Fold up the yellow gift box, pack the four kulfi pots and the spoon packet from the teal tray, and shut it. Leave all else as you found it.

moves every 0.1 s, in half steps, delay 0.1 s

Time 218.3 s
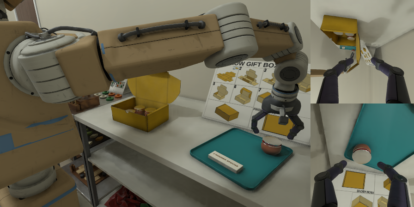C519 R591575383516594530411501546077t500453646i500546647e529500338 L451540509574551456547507588043t500530646i500470647e359498490

R493496499
hold
hold
R500520497
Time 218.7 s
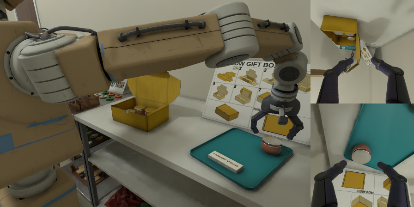C519 R591575383516594530411501546077t500453646i500546647e529500337 L451540509574551456547507588043t500530646i500470647e359498490

R503540497
R503548497
R501538498
R498520499
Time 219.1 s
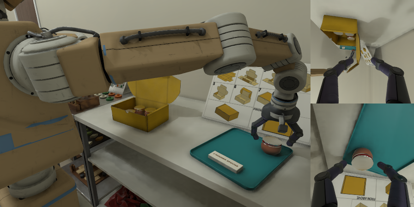C519 R592582383516594530411501546077t500453646i500546647e530505339 L451540509574551456547507588043t500530646i500470647e359498490

hold
hold
Rt500506500i500494500
Rt500512500i500488500
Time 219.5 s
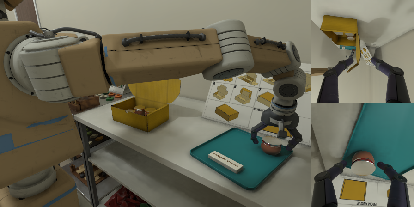C519 R592585383516594530411501546077t500453646i500546647e530507340 L451540509574551456547506588043t500530646i500470647e359498490

Ri500488500
Rt500511500i500488500
Rt500503499i500494499
Rt500512497i500480495
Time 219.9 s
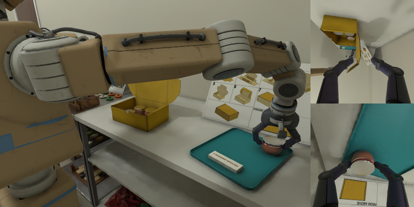C519 R592585383516594530411501546053t500465646i500535647e530507340 L451540509574551456547507588043t500530646i500470647e359498490

Rt500524492i500463486
Rt500531489i500456481
R494492498i500458482
R494472498t500533488i500456480
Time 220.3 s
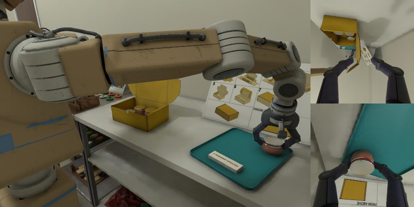C519 R592585383516594530411501546048t500467645i500532646e530507340 L451540509574551456547507588043t500530646i500470647e359498490

R492448501t500532489i500457481
R479420508t500531489i500457482
R467406514t500530490i500458483
R457420519t500529490i500459483
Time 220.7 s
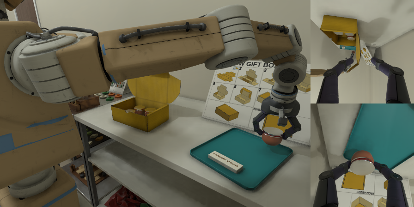C519 R590574384517594530411501546048t500468645i500532646e529501338 L451540509574551456547507588043t500530646i500470647e359498490

R457450519i500459484
R471474512499500502500t500528491i500460484
R486490504
hold
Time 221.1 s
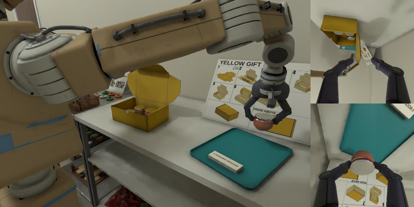C519 R584565387517594529411501546048t500468645i500532646e529494333 L451540509574551456547507588043t500530646i500470647e359498490

hold
R479494508500498500500
R459492520
R433490534500496500500
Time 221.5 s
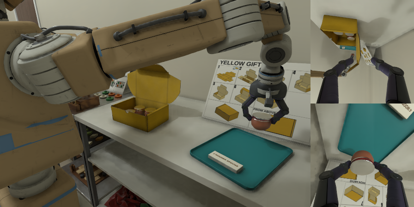C519 R582565389516594529411501545048t500468645i500532646e529494333 L451540509574551456547507588043t500530646i500470647e359498490

R413492548500492500500t500527491i500461485
R402492555500490500500e497490503
R400492556502492501500
R403492553502492501500
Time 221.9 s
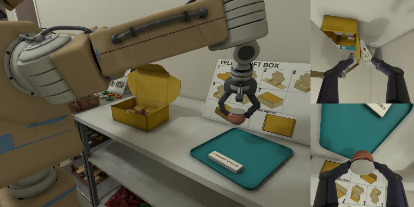C519 R564564399515594530409502541048t500468645i500532646e529493330 L451540509574551456547507588043t500530646i500470647e359498490

R404492552500492503500
R403492553500492503500
R403492553500492503500
R397492554502490501500e488486553
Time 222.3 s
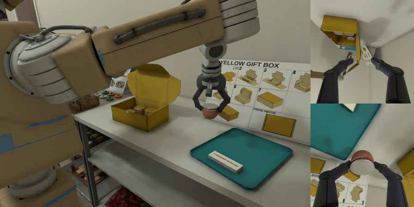C519 R544563411513594531407501536047t500468645i500532646e528491334 L451540509574551456547507588043t500530646i500470647e359498490

R399492552500490500500e484482558
R402492552500490500500i500462485
R404494552500492503500
R407494552500492503500
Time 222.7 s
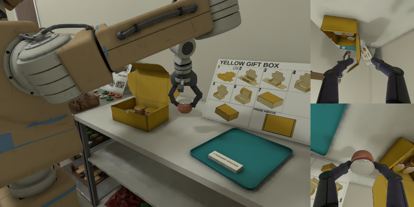C519 R524562422511594532405502530047t500468645i500532646e525488345 L451540509574551456547507588043t500530646i500470647e359498490

R406492553502492501500
R403494556500490500500
R402498555500490500500e452492580
R400498556502490501500e447492576
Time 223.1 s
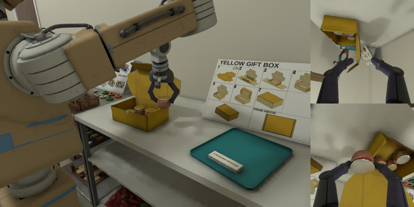C519 R504561434509594532403501524047t500468645i500532646e518486360 L451540509574551456547507588043t500530646i500470647e359498490

R402496555502490501500e441494573
R408506550502492501500
R425522541500494500500
R455552524500496500500t500526492i500462486
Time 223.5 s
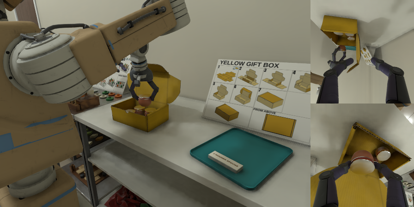C519 R484563446507594532402501518047t500468645i500532646e507485375 L451540509574551456547507588043t500530646i500470647e359498490

R482576508
R498582499503498500500
R501574496
R502556494
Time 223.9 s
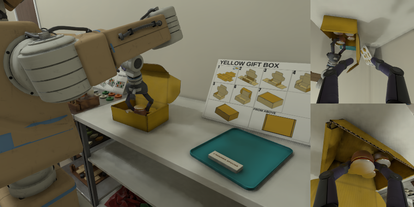C519 R480578448506594532401501516047t500468645i500532646e503494382 L451540509574551456547507588043t500530646i500470647e359498490

R502536494
R501518496
hold
hold
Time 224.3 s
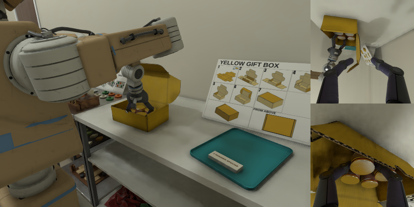C519 R480585448506594533401501516047t500468645i500532646e504500383 L451540509574551456547506588043t500530646i500470647e359498490

hold
Rt500513497i500480495
Rt500501500i500499500
Rt500498500i500502500
Rt500496500i500504500
Rt500493500i500507500
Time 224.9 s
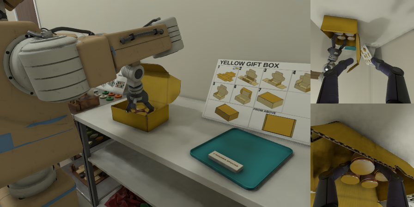C519 R480585448506594533401501516052t500466646i500534646e504500383 L451540509574551456547507588043t500530646i500470647e359498490

Rt500493500i500507500
Rt500496500i500507500
hold
R500492497
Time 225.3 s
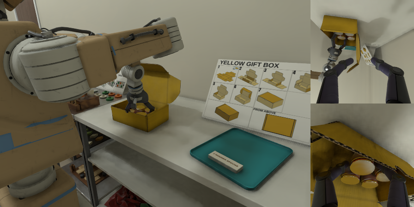C519 R480586448506594533401501516066t500459646i500541646e504500383 L451540509574551456547507588043t500530646i500470647e359498490

R500480497
R501456496i500501501
R504430495i500499500e498456490
R505412494i500498500e496444486
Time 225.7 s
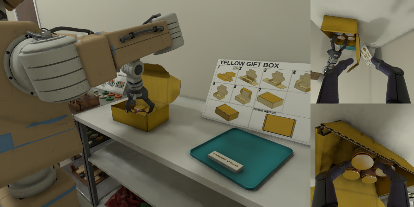C519 R480580448506594533401501516068t500459646i500543647e504498382 L451540509574551456547507588043t500530646i500470647e359498490

R507402492i500497500e493440483
R527422481500496500500t500503500i500497500
R564456460500488500500t500509500i500488499
R591488441502482501500t500503500i500495500
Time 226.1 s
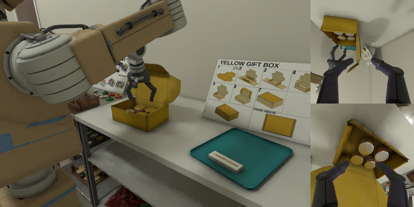C519 R484563446506594534401501514063t500461646i500540647e505486377 L451540509574551456547507588043t500530646i500470647e359498490

R600502434502480501500t500512498i500482497
R598506434502480501500t500499500i500501500
R596504433500478500500i500504501e548510412
R587502427500478500500t500495501i500507501
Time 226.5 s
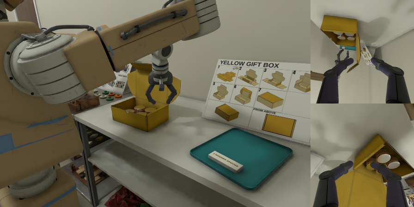C519 R505563433500594535400500499046t500467645i500530646e520488359 L451540509574551456547507588043t500530646i500470647e359498490

R584502416502476501500
R575506408503474500500i500501500
R564508402503474500500
R558508400502474501500
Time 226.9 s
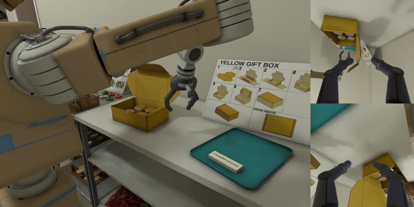C519 R522565415493593536402500482054t500464646i500535646e527491338 L451540509574551456547507588043t500530646i500470647e359498490

R558508400500472500500
R560508404501472498500e498510432
R560510404503472500500e495508442
R560510404502472501500
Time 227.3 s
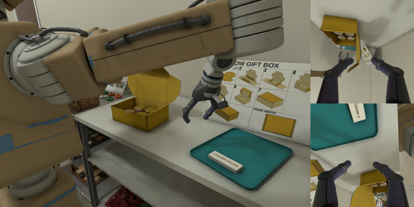C519 R535567394486592536407500462054t500464646i500535646e529495319 L451540509574551456547507588043t500530646i500470647e359498490

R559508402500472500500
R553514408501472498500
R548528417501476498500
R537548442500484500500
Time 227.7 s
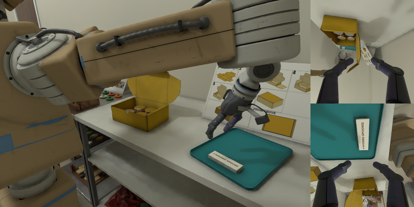C519 R547570375478591534417501445054t500464646i500535646e527497309 L451540509574551456547506588043t500530646i500470647e359498490

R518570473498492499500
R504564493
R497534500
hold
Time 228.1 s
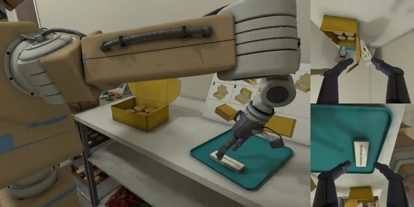C519 R551583369476591532420500440054t500464646i500535646e528502310 L451540509574551456547507588043t500530646i500470647e359498490

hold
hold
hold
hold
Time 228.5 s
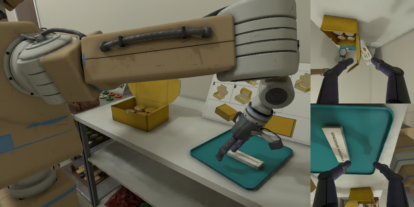C519 R551583369477592533420501440054t500464646i500535646e528502310 L451540509574551456547506588043t500530646i500470647e359498490

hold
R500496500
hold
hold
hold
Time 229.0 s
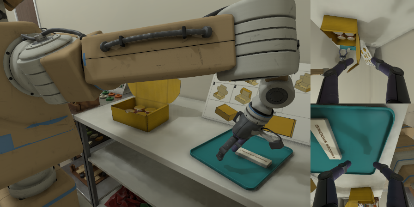C519 R551583369477592533420501440054t500464646i500535646e528502311 L451540509574551456547507588043t500530646i500470647e359498490

R509494502497498497500
R525492508492498493500
R552490516486500488500
R574492519481500486500
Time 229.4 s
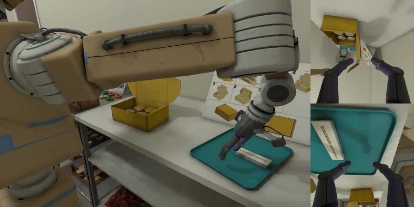C519 R554583370478593530420501440054t500464646i500535646e529501314 L451540509574551457547506588043t500530646i500470647e359498490

R582490521476500485500
R578490520479498484500
R552494516486498485500
R520500507
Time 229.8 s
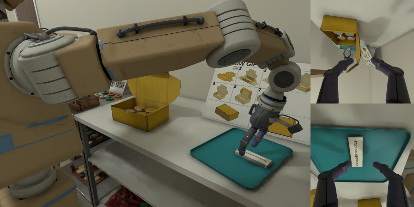C519 R570582374486598516420499439054t500464646i500535646e529500341 L451540509574551457547507588043t500530646i500470647e359498490

R503502497
hold
hold
hold
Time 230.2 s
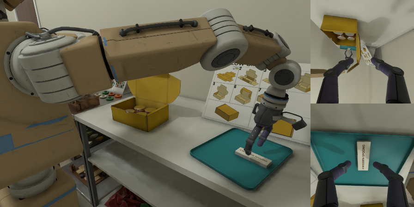C519 R574582375490599514421501439054t500464646i500535646e528502346 L451540509574551457547506588043t500530646i500470647e359498490

R496498499
R496500499i500499500
R495512496t500504500i500494500
R494524495498498499500t500500501i500499500
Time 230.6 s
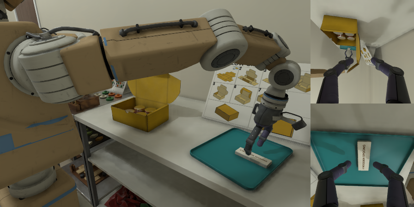C519 R574583375490599514421501439054t500464646i500535646e528502346 L451540509574551456547507588043t500530646i500470647e359498490

R494530495t500501500
R494528498t500499500
R494518498
hold
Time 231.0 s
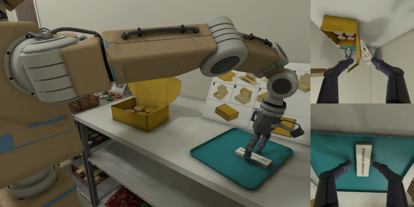C519 R574589374490599513421500438051t500466646i500533646e528505346 L451540509574551456547507588043t500530646i500470647e359498490

hold
Rt500506500i500495501
Rt500512500i500489501
R494498498t500512500
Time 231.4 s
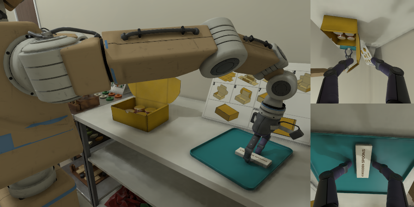C519 R573589374491599513421501438048t500468646i500532646e528506345 L451540509574551456547506588043t500530646i500470647e359498490

R496480499t500511500i500488500
R493456502502502501500t500505500i500494500
R474428517503510500500t500506498i500490497
R457416531503518500500t500517493i500473489
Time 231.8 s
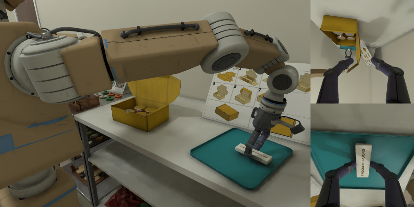C519 R573584375490599513421500439031t500478647i500526648e528503345 L451540509574551456547507588043t500530646i500470647e359498490

R451426535502518501500t500527487i500459479
R458454527500516503500t500527486i500459478
R476478516t500529486i500457477
R489492504t500529486i500456476
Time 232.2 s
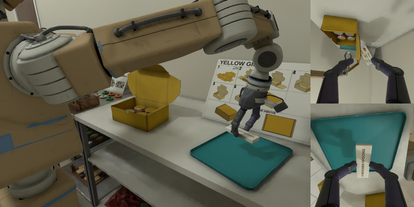C519 R565571382492598516414501450027t500480645i500524647e528494338 L451540509574551456547507588043t500530646i500470647e359498490

Rt500529485i500455474
R495496496502500501500
R497496497
hold
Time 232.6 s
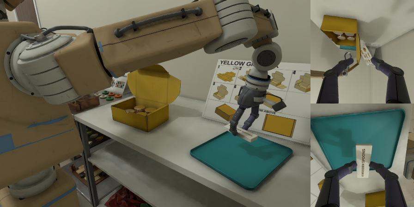C519 R565571382491598516414501450027t500480645i500524647e528494338 L451540509574551456547507588043t500530646i500470647e359498490

hold
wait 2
R494498498
hold
R495498496
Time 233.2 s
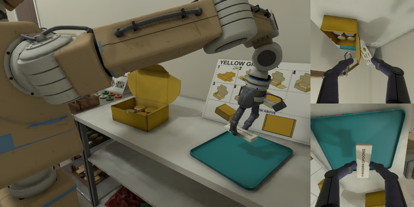C519 R564571382491598516414500450027t500480645i500524647e528494338 L451540509574551456547507588043t500530646i500470647e359498490

hold
hold
hold
R477494514500504500500
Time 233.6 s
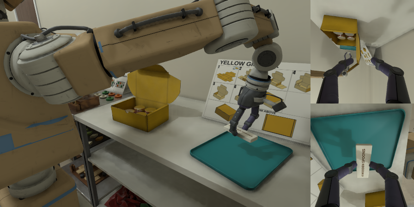C519 R564571382491598516414500450027t500480645i500524647e528494337 L451540509574551456547507588043t500530646i500470647e359498490

R457492531500508500500
R433490550501512498500e499492492
R416488562503514500500e497486497
R408486569504516501500e495486512
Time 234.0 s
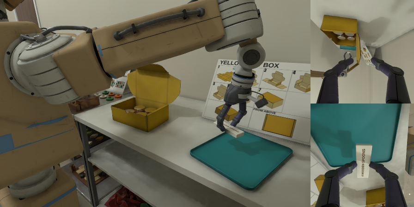C519 R555570390493598517410501456027t500480645i500524647e528493335 L451540509574551456547507588043t500530646i500470647e359498490

R410486570503516503500e493488526
R410486570503516503500e493494539
R408486571503514503500
R408488571502516501500
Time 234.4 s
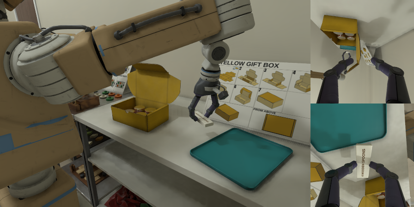C519 R536568405494598520406501466027t500480645i500524647e527490338 L451540509574551456547507588043t500530646i500470647e359498490

R410486570502516501500
R408484571504516501500
R410486570504516501500
R413488570503514503500
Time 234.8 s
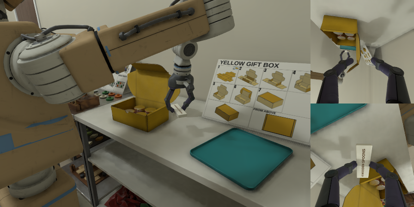C519 R517565420497598522403502477027t500480645i500524647e524489350 L451540509574551456547507588043t500530646i500470647e359498490

R413492570503514503500
R412496574502514501500e449494583
R413498575503512500500
R413498578503512500500
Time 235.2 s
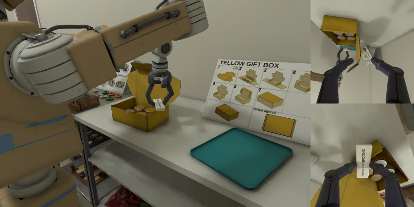C519 R499565436498597523401501487027t500480645i500524647e516488366 L451540509574551456547507588043t500530646i500470647e359498490

R417500577503512500500
R419506578504514501500
R426518573504512501500
R458538551503508500500
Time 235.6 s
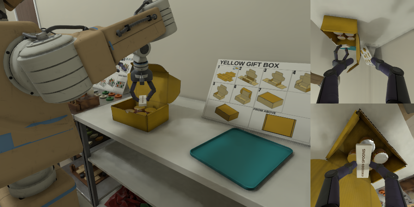C519 R481566453500597524400501497027t500480645i500524647e500489383 L451540509574551456547507588043t500530646i500470647e359498490

R489556528
R506552508
R506536500i500454473
R503518497
